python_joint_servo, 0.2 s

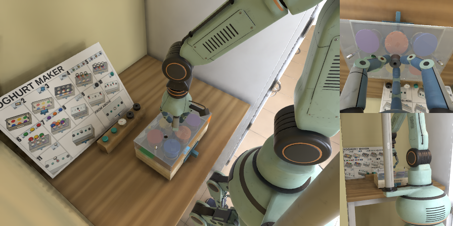R joints -16 -1 133 -6 40 -44, 293 81 972, 0 -3 -100, 43 90 -2, 23, tips 0 -22 146, 15 9 145, -17 10 146. Torso joints 255. Base. Camera 85 437 1527, 34 -53 -78, -81 -59 4
arm.servo_j([-0.284, -0.022, 2.323, -0.104, 0.704, -0.762])
arm.gripper.move(0.023)
arm.move_thumb(0.000, -0.022, 0.146)
arm.move_index(0.015, 0.009, 0.145)
arm.move_middle(-0.017, 0.010, 0.146)
torso.move(0.255)
base.move(0.000, 0.000, 0.000)

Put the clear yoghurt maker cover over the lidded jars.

arm.servo_j([-0.279, -0.051, 2.283, -0.096, 0.771, -0.786])
arm.gripper.move(0.038)
arm.move_thumb(0.000, -0.028, 0.146)
arm.move_index(0.023, 0.014, 0.146)
arm.move_middle(-0.023, 0.014, 0.146)
